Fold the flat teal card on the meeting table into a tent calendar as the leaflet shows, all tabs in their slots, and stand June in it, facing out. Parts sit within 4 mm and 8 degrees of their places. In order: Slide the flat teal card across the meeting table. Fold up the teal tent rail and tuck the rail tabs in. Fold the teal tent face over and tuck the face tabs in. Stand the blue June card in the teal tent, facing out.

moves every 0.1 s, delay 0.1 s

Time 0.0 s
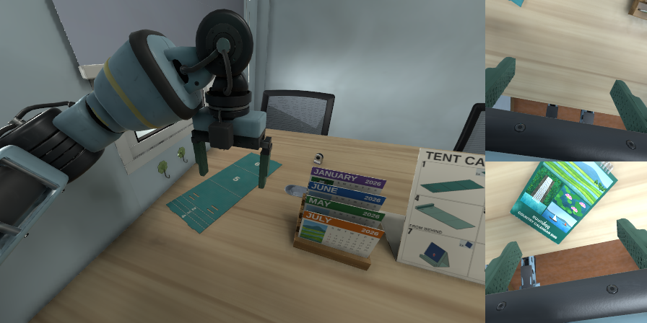C532 R625556254499600500594500467110e625506178 L496557320500600499594500467110e427535314 E519532

hold
R500498500 L500498500
R500492500e501495499 L500492500e500492499
R500485500e501489499 L500485499e500485498
R500480499e500484499 L500479499e500480497
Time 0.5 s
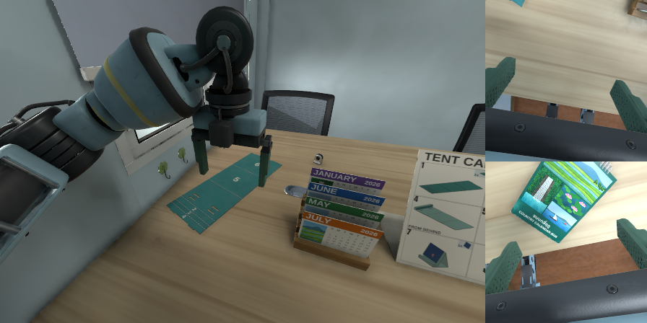C532 R625556255499600500594500467110e626506178 L497556321500600500594500467110e428535314 E519532

R500476499500500500500e499481499 L500476500501500500500e501478497
R500475500e499479499 L500475500e501477497
R500477500501500500500e499478499 L500477500e500478497
R500477500e498478499 L500477500e500478497
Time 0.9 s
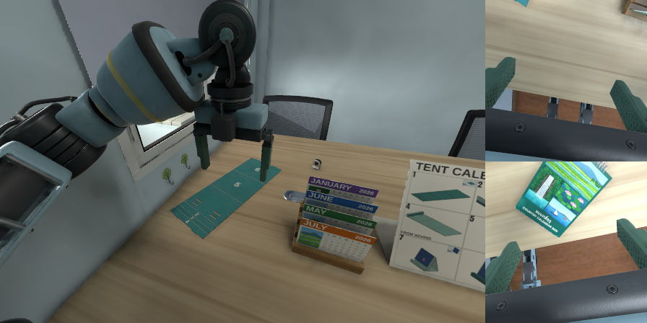C532 R626554257499600501594501467110e626506180 L497554323500600501594501467110e429534315 E519532

R500479500e498479500 L500479500e500479497
R499481500e499480500 L500481500e500481497
R500481500e499479500 L500480500e500480497
R500479500e498477500 L500479500e500479496
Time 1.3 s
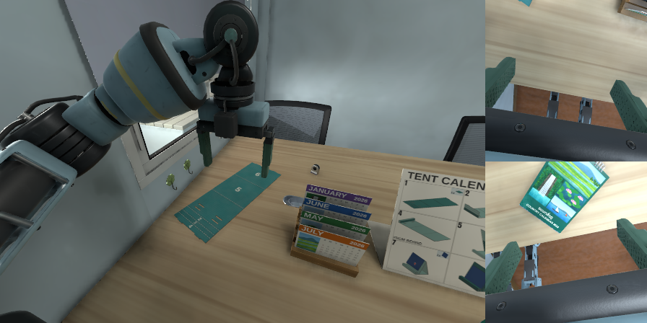C532 R627554260499600501594501467110e626506183 L498554326500600501594501467110e430534316 E519532

R500480500e498478500 L500480500e499480496
R500482500e499479500 L500482500e500482496
R500482500e499478500 L500482500e500481496
R500482501e499477500 L500483500e500481495
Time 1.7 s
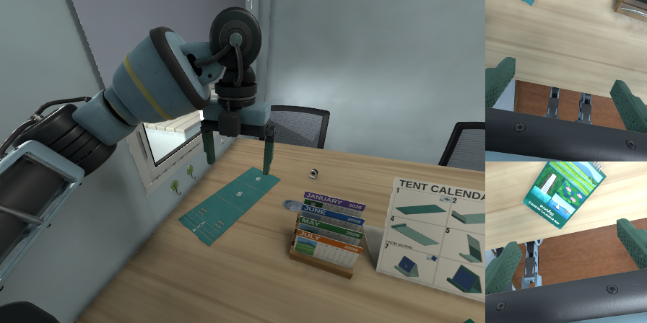C532 R628556264499600501594501467110e627507186 L500556329500600500594501467110e431535318 E519532

R500488501e499477501 L500488501e499483495
R500496501499500500500e500487502 L500497501499500500500e499492497
R500501501 L500502501
R501502500
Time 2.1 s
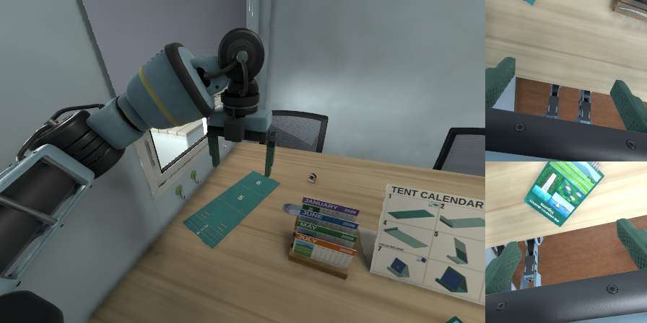C532 R629560268499600499594500467110e628507191 L501561333499600499594500467110e432538320 E519532

hold
R500498499
hold
R502500498500501500460 L507502497498500498460e499498499
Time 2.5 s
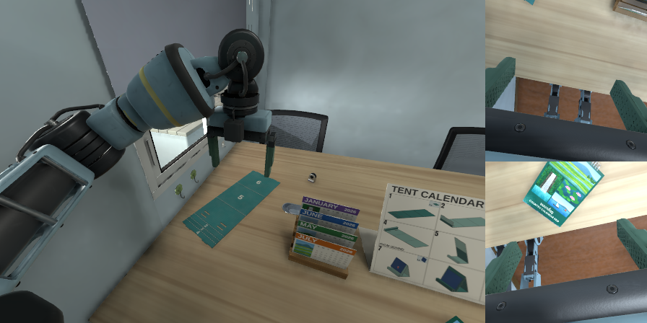C532 R629560267500600500594500467110e628508191 L501560333500600500595500467110e432538320 E519532

R505500495500501501460 L518507492496501494460e500495499
R510501489501502501460 L532510484493502488460e501493499
R515503484501504502470 L545513475488501483460e503499500
R516503482502504503500 L553511468485500479460e508510502
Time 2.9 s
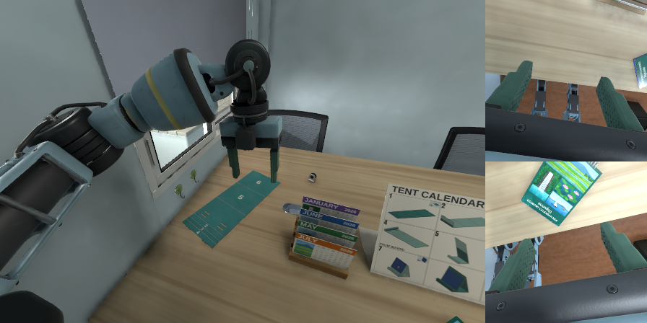C532 R633561263498600501593503464062e630512186 L514564326516598488593481467060e433536320 E519532

R515506481501503503500 L554509465483499478460
R514508482501503503500 L553503464480498478472
R513510482501503504500 L553497462478497478500
R512512482501503505500 L552490461476495478500
